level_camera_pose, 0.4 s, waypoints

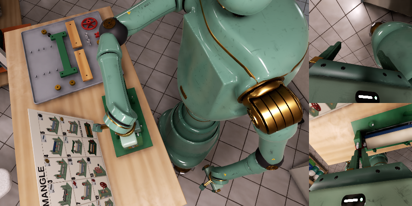R -84 752 207, 3 100 1, -29 0 96, 9. L 311 1244 102, -1 100 -1, -35 0 94, 110. Base. Camera 1765, 1 91 42, 100 -1 0
R479688302503600501471500596009 L578811275499600499465500594110 B500500500

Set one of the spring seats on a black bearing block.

R479694302503600500471500596006
